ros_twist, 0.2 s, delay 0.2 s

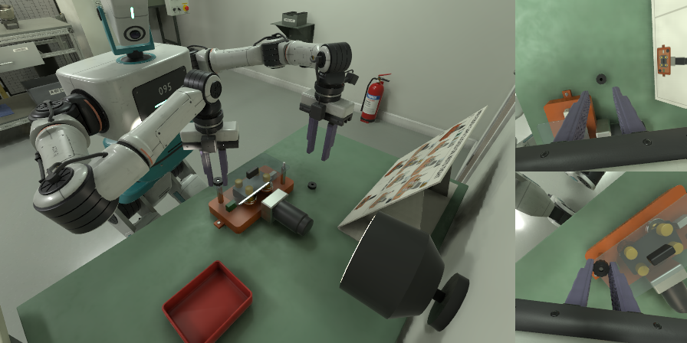R 359 -90 114, 1 1 -100, 88 47 1, 27. L 570 114 142, 0 0 -100, 95 -32 0, 40. Base. Camera 692 -508 575, -35 69 -64, 89 45 -1

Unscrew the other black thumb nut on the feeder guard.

right_twist: {linear: {x: 0.001, y: 0.000, z: 0.000}, angular: {x: -0.02, y: 0.02, z: 2.06}}
right_gripper: {position: 0.023}
left_twist: {linear: {x: 0.000, y: 0.000, z: 0.000}, angular: {x: 0.00, y: 0.00, z: 0.00}}
left_gripper: {position: 0.040}
cmd_vel: {linear: {x: 0.000, y: 0.000}, angular: {z: 0.00}}
